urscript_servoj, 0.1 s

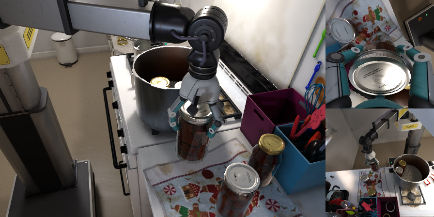R joints -57 163 162 0 -89 -150, 467 645 1203, 0 1 -100, -89 -46 -1, 82, tips 0 -49 146, 43 26 146, -40 25 147. Torso joints 970. Camera 871 439 1627, -73 21 -65, 27 96 1
servoj([-0.9962, 0.163, 0.162, 0.0024, -1.5588, -2.6218])
rq_move(108)
set_thumb([0.000, -0.049, 0.146])
set_index([0.043, 0.026, 0.146])
set_middle([-0.040, 0.025, 0.147])
set_torso([0.970])

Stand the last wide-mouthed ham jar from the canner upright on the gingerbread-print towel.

rq_move(134)
set_thumb([0.000, -0.016, 0.137])
set_index([-0.001, -0.003, 0.126])
set_middle([0.000, 0.000, 0.129])
set_torso([0.944])
